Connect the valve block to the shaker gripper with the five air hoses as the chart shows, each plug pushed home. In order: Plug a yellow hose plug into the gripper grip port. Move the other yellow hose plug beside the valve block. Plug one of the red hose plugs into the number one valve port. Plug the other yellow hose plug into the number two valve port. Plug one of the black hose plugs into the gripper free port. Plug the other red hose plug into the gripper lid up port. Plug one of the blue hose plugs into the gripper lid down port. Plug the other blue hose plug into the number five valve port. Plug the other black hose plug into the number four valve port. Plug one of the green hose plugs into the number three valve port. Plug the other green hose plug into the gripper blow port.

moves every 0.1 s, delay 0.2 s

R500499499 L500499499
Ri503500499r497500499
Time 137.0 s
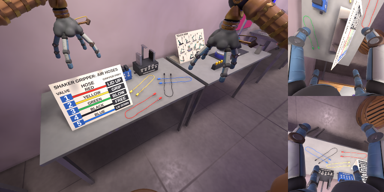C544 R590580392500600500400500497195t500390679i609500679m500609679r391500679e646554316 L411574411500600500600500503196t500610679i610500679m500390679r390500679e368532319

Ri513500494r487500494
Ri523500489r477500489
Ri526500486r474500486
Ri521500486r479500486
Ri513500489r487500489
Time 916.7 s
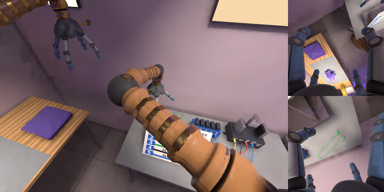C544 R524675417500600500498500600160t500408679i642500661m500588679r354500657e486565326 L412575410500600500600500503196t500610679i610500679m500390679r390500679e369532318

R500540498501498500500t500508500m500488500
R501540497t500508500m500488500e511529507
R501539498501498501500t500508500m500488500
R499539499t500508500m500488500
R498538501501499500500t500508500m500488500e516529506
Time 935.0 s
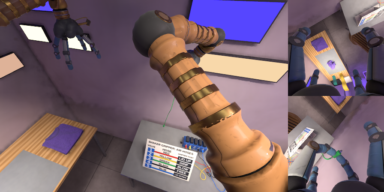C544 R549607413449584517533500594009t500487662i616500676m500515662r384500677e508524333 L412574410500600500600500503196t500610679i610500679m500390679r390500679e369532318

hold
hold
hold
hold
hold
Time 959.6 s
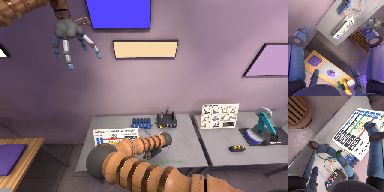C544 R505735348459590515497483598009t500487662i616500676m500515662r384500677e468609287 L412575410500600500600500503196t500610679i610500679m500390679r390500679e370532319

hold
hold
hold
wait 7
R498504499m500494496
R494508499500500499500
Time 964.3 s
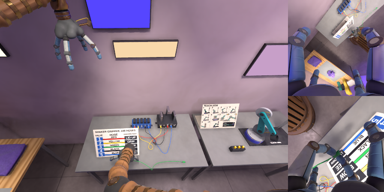C544 R460782346477597508495491599008t500487662i616500676m500515662r384500677e479638268 L412575410500600500600500503196t500610679i610500679m500390679r390500679e370532319

Re495506500 L502510498e503514503
Re494507499 L502512498e503516503
Re493507498 L502514498e503517503
Re492508498 L502516498e502519503
Re492508498 L502517498e502520503
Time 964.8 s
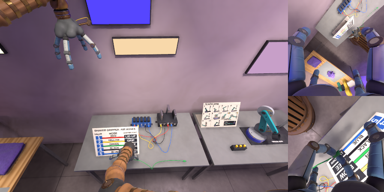C544 R460775346477597508495491599008t500487662i616500676m500515662r384500677e475634265 L412575410500600500600500503196t500610679i610500679m500390679r390500679e370532319

Re492509498 L502517498e502521503
Re492509498 L502518498e502521503
Re492509498 L502519498e502522503
Re493509498 L502520499e502523503
Re493509499 L502521499e501523503
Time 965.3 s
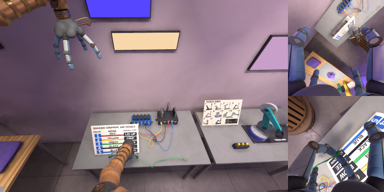C544 R460765346477597508495490599008t500487662i616500676m500515662r384500677e470628261 L412575410500600500600500503196t500610679i610500679m500390679r390500679e370532319

R501499499e493509499 L502521498e501522502
Re493509499 L502521498e501523502
Re494509499 L501520498e501523502
Re494509500 L501519498e501522502
Re494509500 L502518498e502521502
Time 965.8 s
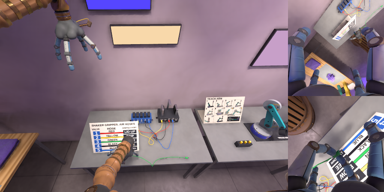C544 R460754346477597508495490599008t500487662i616500676m500514662r384500677e466621258 L412576410500600500600500503196t500610679i610500679m500390679r390500679e370533319

Re494510500 L502518498e502522503
Re494509500 L502518498e502522503
Re495509500 L502518498e502522503
Re495509500 L502517498e502521503
R501500499e495509501 L502516498e503520502
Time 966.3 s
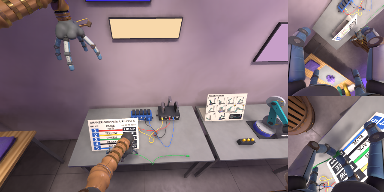C544 R460743346477597508495490599008t500487662i616500676m500514662r384500677e462615255 L412576410500600500600500503196t500610679i610500679m500390679r390500679e370533319

Re495510501 L502515499e503520502
Re496508501 L502513499e503518503
Re497507502 L502511498e502515503
Re498506502 L502510498e502513502
R501500499 L501508498
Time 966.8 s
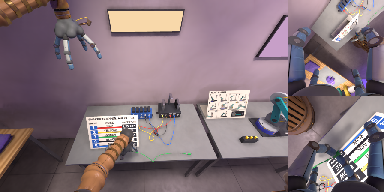C544 R460732346477597508495490599008t500487662i616500676m500514662r384500677e459608253 L412574411500600500600500503196t500610679i610500679m500390679r390500679e370532320

Re499504503 L501506498e501509502
L502505498
L502503499
L502500499
hold
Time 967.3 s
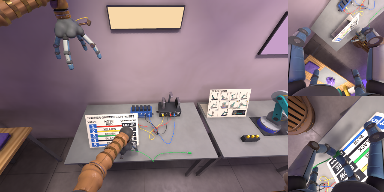C544 R460728346477597508495491599008t500487662i616500676m500514662r384500677e458605252 L412575410500600500600500503196t500610679i610500679m500390679r390500679e370532319

hold
hold
R498502499
R494504500499499499500
R490506500499499498500
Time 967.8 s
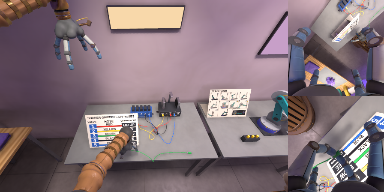C544 R460728346477597508495491599008t500487662i616500676m500514662r384500677e457605252 L412575411500600500600500503196t500610679i610500679m500390679r390500679e370532320

R487508501499500498500
R485510500499500498500
R485510500500500498500
R485510499500500498500
R485510498499499498500
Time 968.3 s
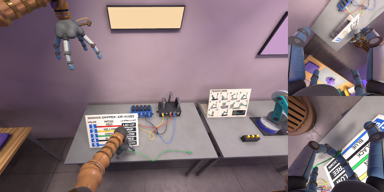C544 R453733347481598506494493600008t500487662i616500676m500514662r384500677e458607254 L412575411500600500600500503196t500610679i610500679m500390679r390500679e370532319

R486510498499499498500
R487510498500500498500
R487511497499500498500
R487511497499500498500
R487511497499500498500
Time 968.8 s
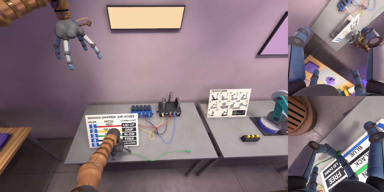C544 R445739346486599504493495600008t500487662i616500676m500514662r384500677e460610256 L412575411500600500600500503196t500610679i610500679m500390679r390500679e370532319

R488511496499500498500
R489511496499500497500e504507512
R488511496499500497500
R487511496499500498500
R488511495499500498500
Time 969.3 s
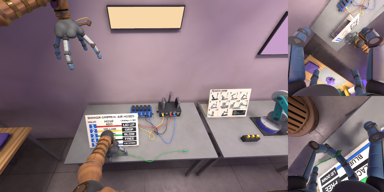C544 R437746345491600501493498600008t500487662i616500676m500514662r384500677e462614260 L412575410500600500600500503196t500610679i610500679m500390679r390500679e370532320

R490512494499500497500
R491511493500500497500
R491511491500500498500
R491512490500500498500
R493509491500500498500
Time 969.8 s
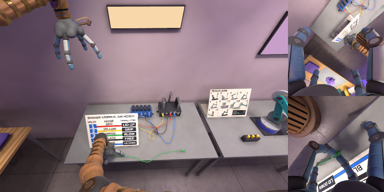C544 R431753342497600500493500600008t500487662i616500676m500514662r384500677e466619264 L413575410500600500600500503196t500610679i610500679m500390679r390500679e370532319

R496506492500500499500
R498503495
hold
hold
hold
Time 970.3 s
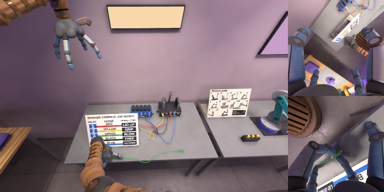C544 R428757339501600499493501600008t500487662i616500676m500514662r383500676e468623265 L412575410500600500600500503196t500610679i610500679m500390679r390500679e370532320

R501500499
R501502498500499501500
R501503497500498501500
R502503497500498501500
R502504497500498501500
R502505496500498501500
R501499499500500500500
